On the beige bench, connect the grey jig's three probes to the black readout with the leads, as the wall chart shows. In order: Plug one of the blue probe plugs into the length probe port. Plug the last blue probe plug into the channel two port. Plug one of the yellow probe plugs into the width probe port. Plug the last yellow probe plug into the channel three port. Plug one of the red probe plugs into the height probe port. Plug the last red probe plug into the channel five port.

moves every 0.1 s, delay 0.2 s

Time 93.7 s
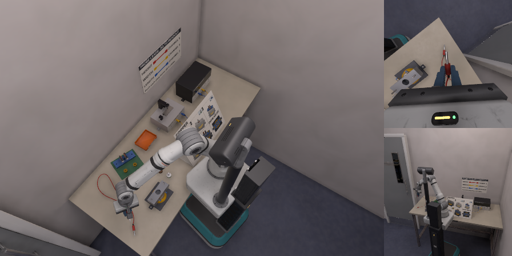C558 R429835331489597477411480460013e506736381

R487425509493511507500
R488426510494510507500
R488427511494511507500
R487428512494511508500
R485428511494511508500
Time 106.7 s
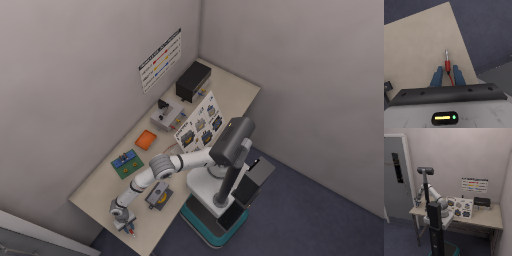C558 R426893319515593468424490436026e475771368

hold
R501500500500500500474
hold
hold
hold
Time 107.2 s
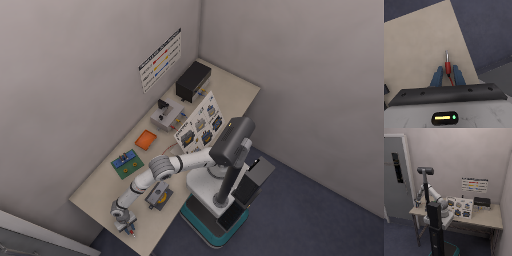C558 R426895319515593468424490436021e475773367

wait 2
R500499500
R500493500
R500486500
R501475500
R502467500
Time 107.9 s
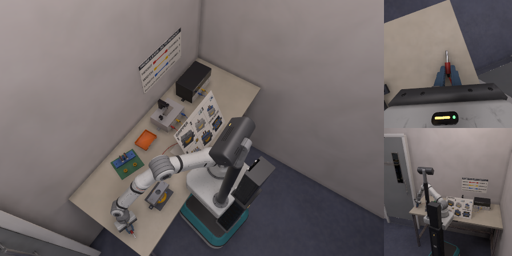C558 R426894319515593468424490436013e475772367

R501469499
R500478499
R500490499
R500497500
hold
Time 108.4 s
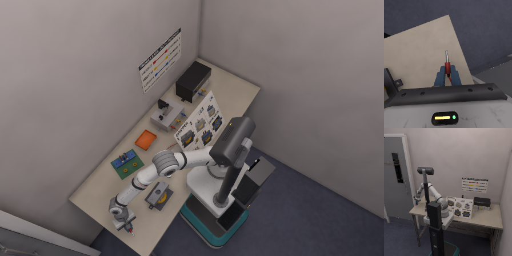C558 R426881319515593468424490436013e480764369

hold
R498494505500501501500
R495485511500504503500
R491471522500507507500
R488460532500510510500
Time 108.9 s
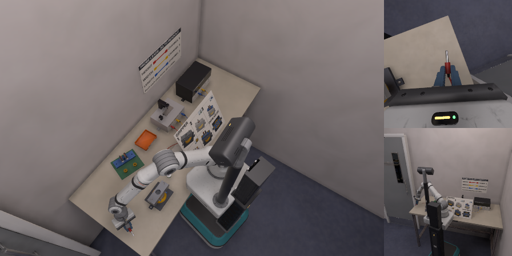C558 R426879320514594468423490437013e480763369

R486450540500513512500
R485446545501515513500
R485445547502516514500
R485445547503517513500
R487445547503517513500
